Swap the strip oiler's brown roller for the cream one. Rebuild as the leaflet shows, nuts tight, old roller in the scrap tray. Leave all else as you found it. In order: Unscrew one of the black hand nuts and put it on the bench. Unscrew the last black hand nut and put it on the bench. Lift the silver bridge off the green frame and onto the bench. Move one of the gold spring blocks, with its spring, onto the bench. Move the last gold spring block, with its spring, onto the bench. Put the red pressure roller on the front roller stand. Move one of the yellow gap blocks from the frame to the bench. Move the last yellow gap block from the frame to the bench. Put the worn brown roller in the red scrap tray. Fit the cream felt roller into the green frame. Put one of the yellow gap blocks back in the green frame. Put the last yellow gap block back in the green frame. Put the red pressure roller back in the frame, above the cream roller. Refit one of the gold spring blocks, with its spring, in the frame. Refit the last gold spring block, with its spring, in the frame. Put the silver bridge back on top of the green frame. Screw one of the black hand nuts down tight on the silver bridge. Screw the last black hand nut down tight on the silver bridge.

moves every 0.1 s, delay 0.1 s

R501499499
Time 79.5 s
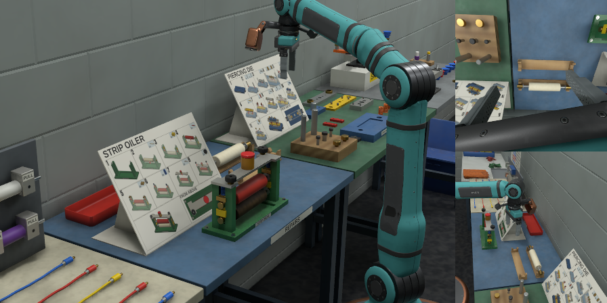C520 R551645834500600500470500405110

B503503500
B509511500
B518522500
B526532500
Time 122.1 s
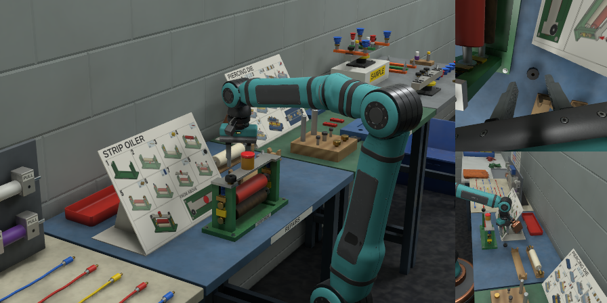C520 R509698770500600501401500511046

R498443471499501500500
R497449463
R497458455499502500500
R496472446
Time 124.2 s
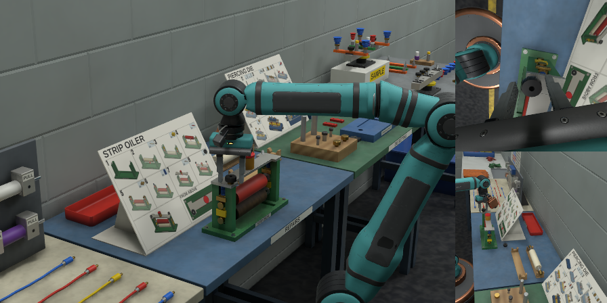C520 R504688703500600500401500516046

R501500500500500500460
R502499499500500500469
hold
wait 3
R501499499500478500500
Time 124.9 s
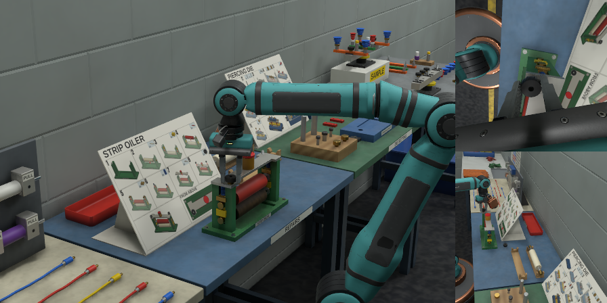C520 R503688703500600500401500516031

R501499499500455500500
R501499499500439500500
R501499499500436500500
R501499499500435500500
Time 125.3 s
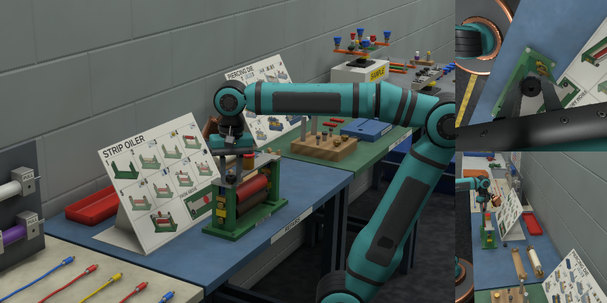C520 R503688703500600500407500463031

R501499499500435500500
R501499499500435500500
R501499499500435500500
R501499499500435500500
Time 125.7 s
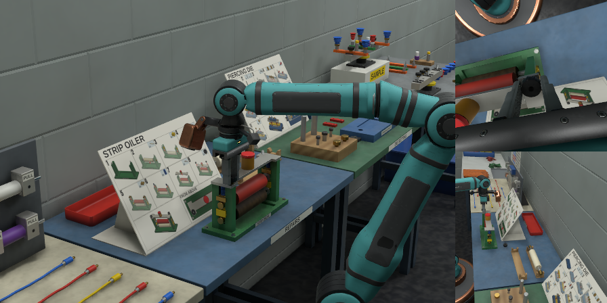C520 R503688703500600500463500407031

R501499499500435500500
R501499499500435500500
R501499499500435500500
R501499499500436500500
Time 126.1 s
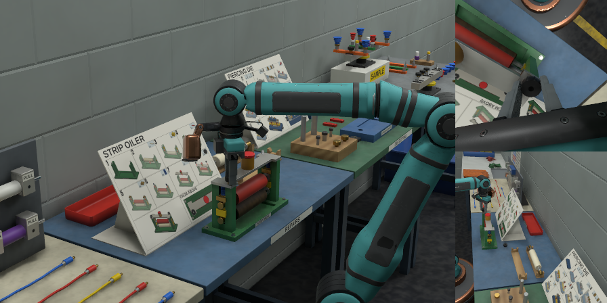C520 R503688704500600500543500410031

R501499499500436500500
R501499499500435500500
R501499499500435500500
R501499499500435500500
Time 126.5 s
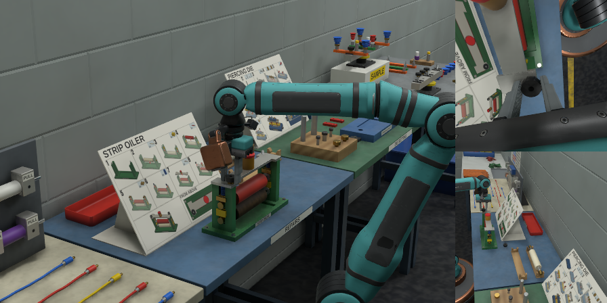C520 R503688704500600500595500469031

R501499499500435500500
R501499499500435500500
R501499499500435500500
R502499499500435500500
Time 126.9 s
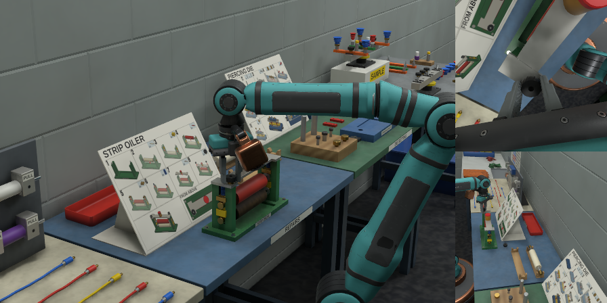C520 R503688704500600500588500548031

R502499499500439500500
R502499499500458500500
R502499499500479500510
hold
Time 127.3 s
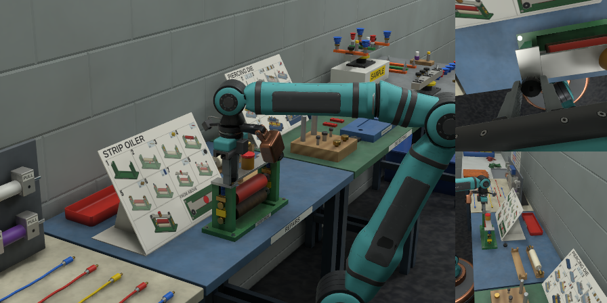C520 R503688704500600500541500591031

hold
hold
hold
hold
R500499500500523500500
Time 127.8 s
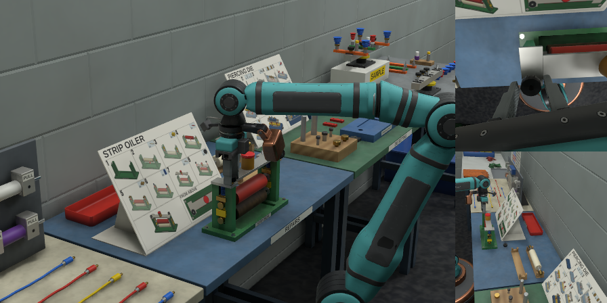C520 R504688703500600500538500592041

R500499500500546500500
R500499500500562500500
R501500499500565500500
R501500500500566501500
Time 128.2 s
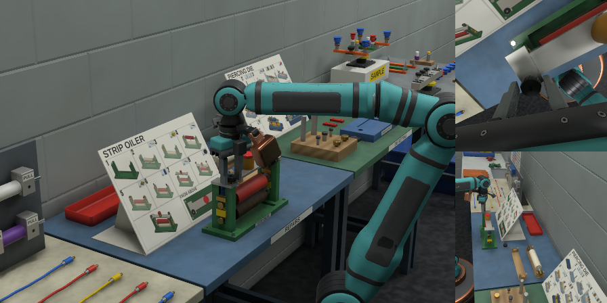C520 R503687703500600500587500550041

R501499500500566501500
R500499500500566501500
R500499499500565500500
R500499500500565500500
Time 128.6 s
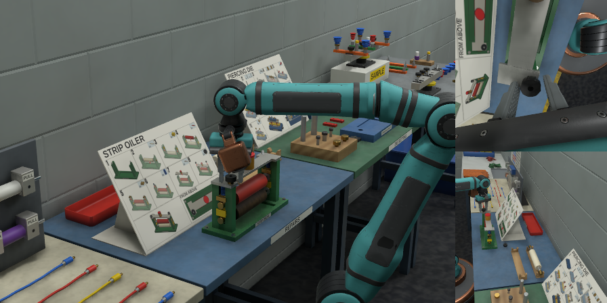C520 R503688703500600501595500469041

R501499500500565501500
R501499500500566501500
R501499499500566501500
R501499500500565501500
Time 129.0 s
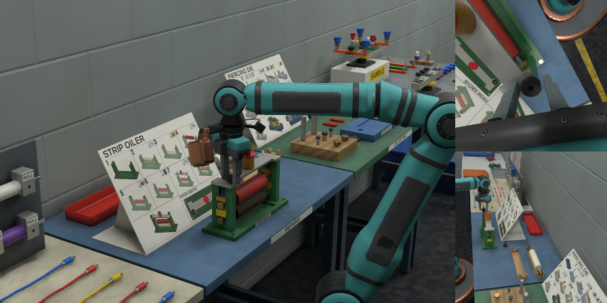C520 R503687703500600500531500405041

R501499500500565501500
R501500500500565501500
R500500499500566500500
R500499499500566500500
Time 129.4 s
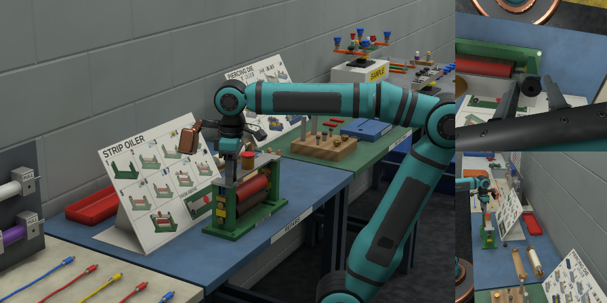C520 R503688703500600500460500408041

R500499500500565500500
R501499500500565500500
R501499500500565500500
R501499499500566500500
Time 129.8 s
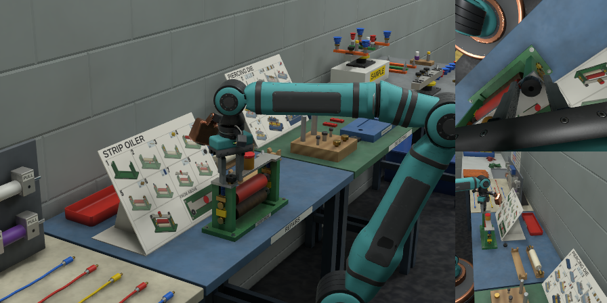C520 R503687703500600500405500467041

R500499500501566500500
R500500500500565500500
R500500500500565500500
R501499499500565500500
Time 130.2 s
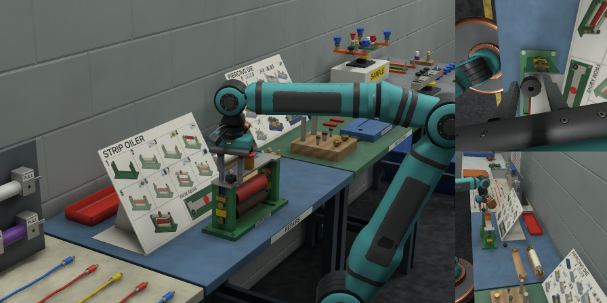C520 R503688704499600500412499548041

R501499499500566499500
R500499500500566500500
R500499500499562500500
R500499500499542500500
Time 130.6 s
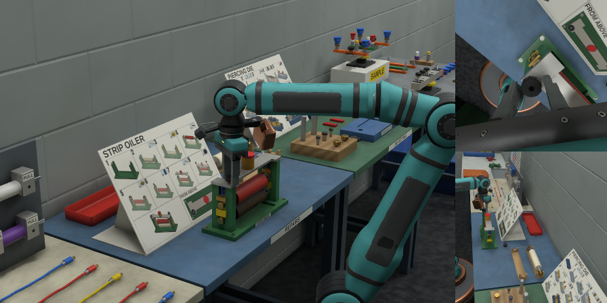C520 R503688703499600501476499597041

R501499500499520500500
hold
R501500500500501500460
hold
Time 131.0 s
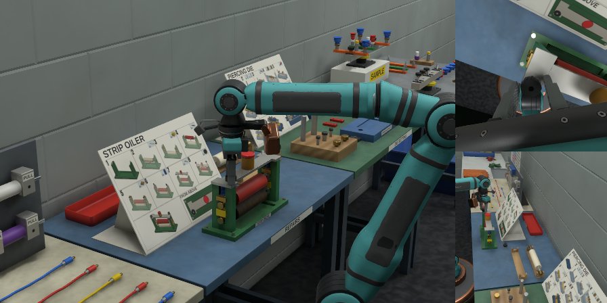C520 R503688704500600500494500600039

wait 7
R500500500
hold
hold
R500500500500476500500
R500500500500453500500
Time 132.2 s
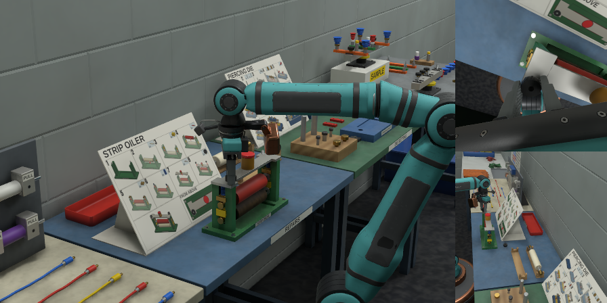C520 R503688704500600500486500599030

R500500500501438500500
R500500500501435500500
R500500500501435500500
R500499500501434500500
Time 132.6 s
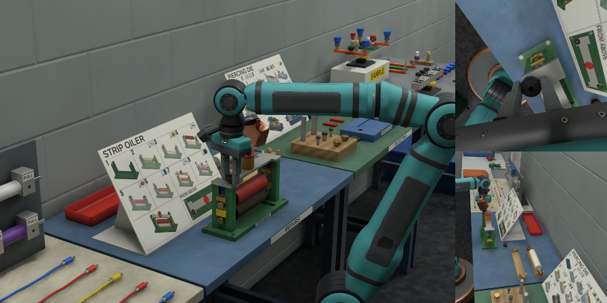C520 R503688703500600500419500559030

R500499500501434500500
R500499500500434500500
R500499500500435500500
R500499500500435500500
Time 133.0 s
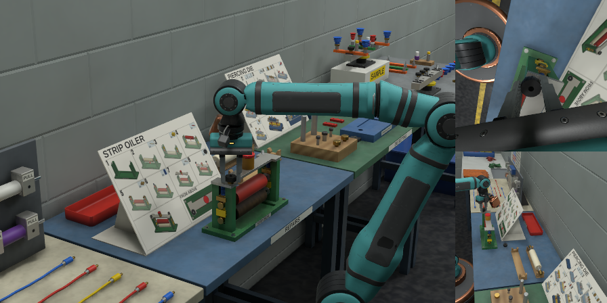C520 R503687703500600500402500480030

R500499500500435500500
R500499500500434500500
R500499500500434500500
R500499500500434500500
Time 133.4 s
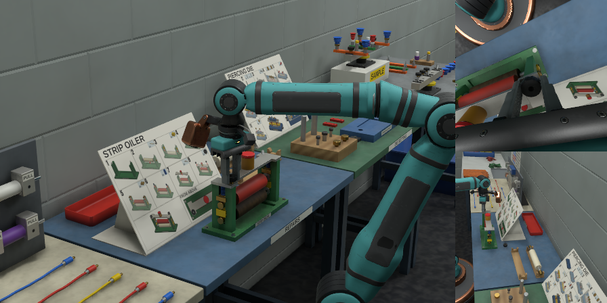C520 R503687703500600500449500414030

R500499500500435500500
R500499500501435500500
R500499500501435500500
R500499500500434500500
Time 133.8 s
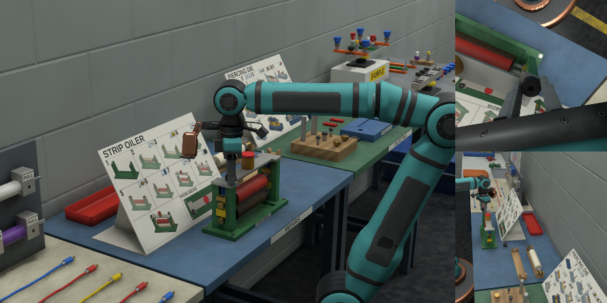C520 R503687704500600500529500404030

R500499500500434500500
R500499500500434500500
R500499500500435500500
R500499500500435500500
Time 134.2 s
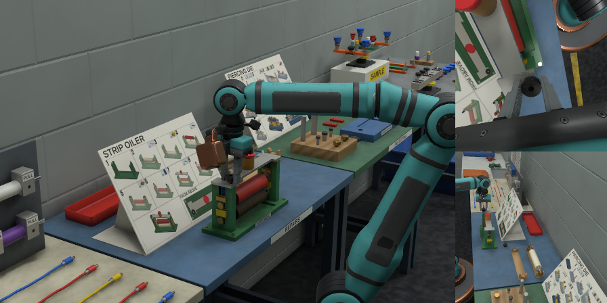C520 R503687704500600500590500457030

R500499500500434500500
R500499500500434500500
R500499500500434500500
R500499500500435500500
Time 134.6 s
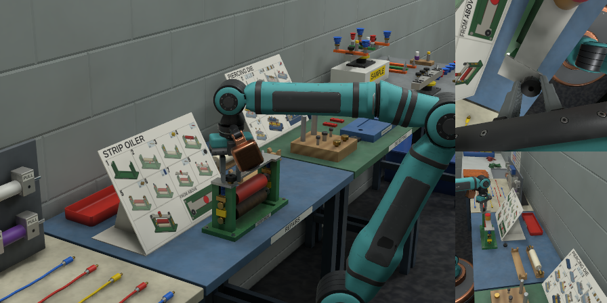C520 R503687704500600500592500538030

R500499500500435500500
R500499500500438500500
R500499500500457500500
R500499500500479500510
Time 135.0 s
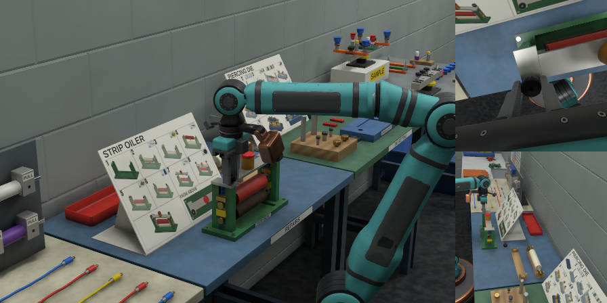C520 R503687704500600500542500591030

hold
hold
hold
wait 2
R500500499500523500500
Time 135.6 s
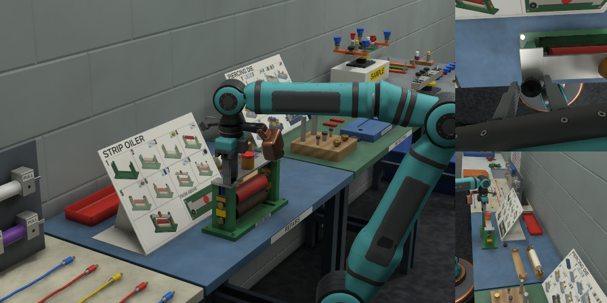C520 R503687704500600500538500593040

R500500499500546500500
R501499500500562500500
R501499500500566500500
R501499500500566501500
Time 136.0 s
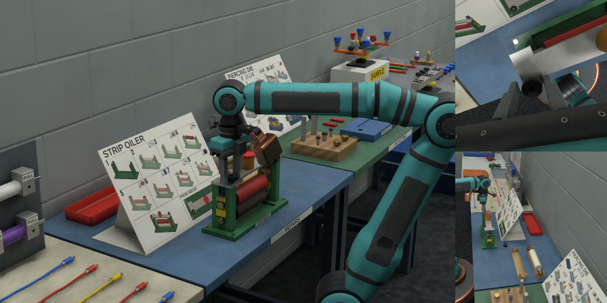C520 R503687704500600500581500559040

R501499500500566501500
R501499500500565501500
R501499500500566500500
R500500499500566500500
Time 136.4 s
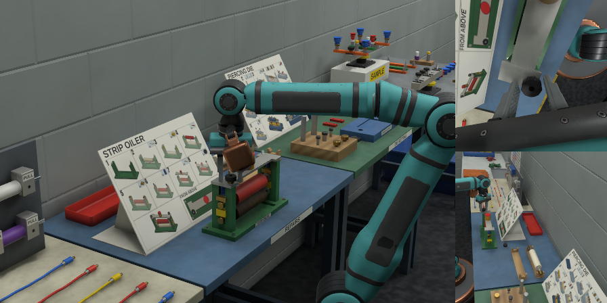C520 R503687704500600500598500479040

R500499499500566501500
R501499500500565501500
R501499500500565501500
R501499500500565501500
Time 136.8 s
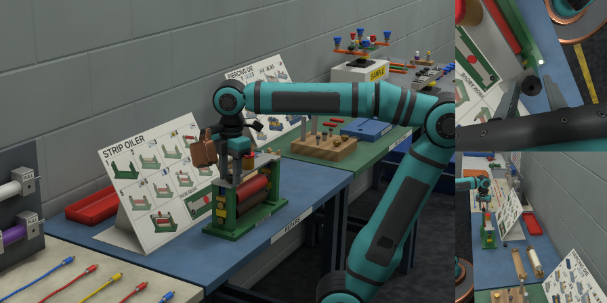C520 R503687704500600500550500414040

R501499499500566501500
R501499499500566500500
R501500500500565500500
R500500500500565500500
